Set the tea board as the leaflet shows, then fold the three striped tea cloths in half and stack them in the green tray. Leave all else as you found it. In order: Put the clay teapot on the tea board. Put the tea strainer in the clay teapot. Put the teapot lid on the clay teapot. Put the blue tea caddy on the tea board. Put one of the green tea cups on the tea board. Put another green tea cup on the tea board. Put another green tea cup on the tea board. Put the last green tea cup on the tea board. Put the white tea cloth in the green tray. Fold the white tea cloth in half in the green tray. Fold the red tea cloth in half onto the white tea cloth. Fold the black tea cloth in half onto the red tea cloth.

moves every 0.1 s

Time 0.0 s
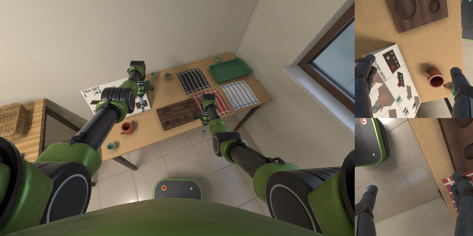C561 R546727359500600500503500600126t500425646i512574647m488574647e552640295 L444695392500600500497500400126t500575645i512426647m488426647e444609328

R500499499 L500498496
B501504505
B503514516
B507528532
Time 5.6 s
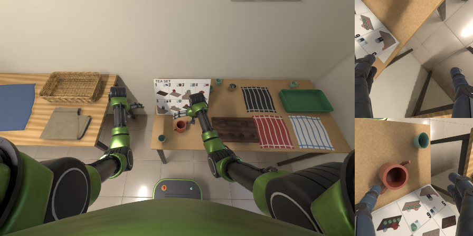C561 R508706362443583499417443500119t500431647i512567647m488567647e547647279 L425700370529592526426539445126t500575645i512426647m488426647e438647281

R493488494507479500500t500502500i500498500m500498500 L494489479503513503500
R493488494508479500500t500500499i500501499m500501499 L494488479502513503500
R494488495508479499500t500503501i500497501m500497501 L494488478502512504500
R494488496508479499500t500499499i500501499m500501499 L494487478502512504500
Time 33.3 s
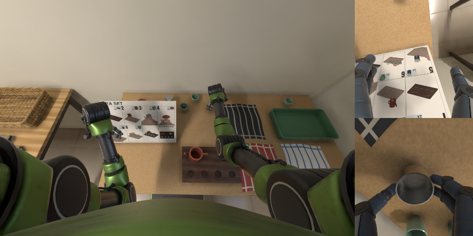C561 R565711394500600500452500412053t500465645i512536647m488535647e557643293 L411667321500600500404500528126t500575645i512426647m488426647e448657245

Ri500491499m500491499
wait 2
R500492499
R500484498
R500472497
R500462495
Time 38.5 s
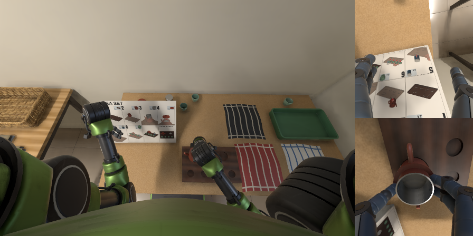C561 R524697303500600500495500400053t500465645i512536647m488535647e572649215 L405665322500600500404500528126t500575645i512426647m488426647e441656247

hold
R500503500
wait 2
R501501499
R501499499t500507499i500494499m500494499
Rt500502500i500498500m500498500
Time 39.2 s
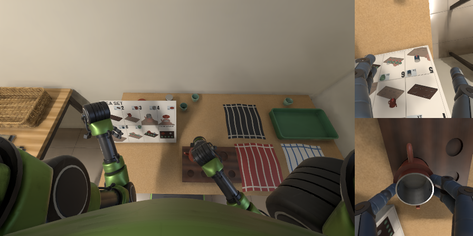C561 R524697303500600500495500400054t500465645i512535647m488535647e572649216 L405665322500600500404500528126t500575645i512426647m488426647e441656247

Rt500499500i500501500m500501500
Rt500498500i500502500m500502500
R500499499t500500499i500501500m500501500
Rt500499500i500502500m500502500
Rt500495500i500505500m500504500
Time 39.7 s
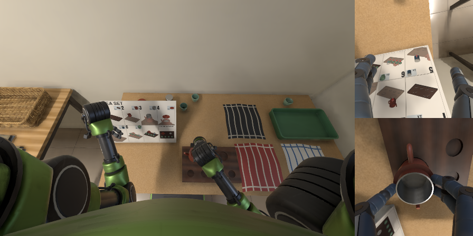C561 R524697303500600500495500400058t500462645i512538647m488538647e572649215 L405665322500600500404500528126t500575645i512426647m488426647e441656247

Ri500504500m500504500
hold
hold
R500499500t500497500i500503500m500504500
R500497500
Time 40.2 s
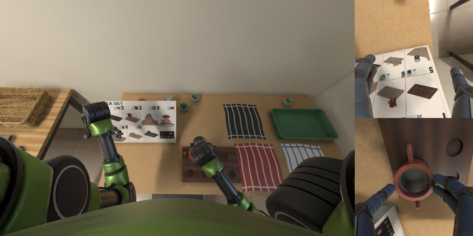C561 R524696303500600500495500400068t500457645i512542647m488542647e572649215 L405665322500600500404500528126t500575645i512426647m488426647e441656247

R500494500t500496500i500504500m500504500
R500488499t500496500i500504500m500504500
R500484499
R500486499
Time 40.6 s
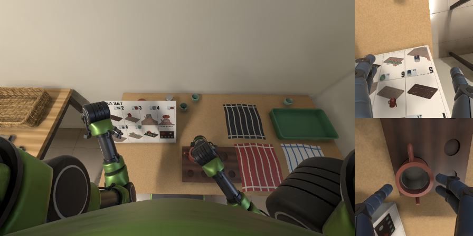C561 R524693303500600500495500400076t500453645i512546647m488546647e572649216 L405665322500600500404500528126t500575645i512426647m488426647e441656247

R500491499
Ri500501500
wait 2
L500499499
R500495499e500495500 L500495499e500495500
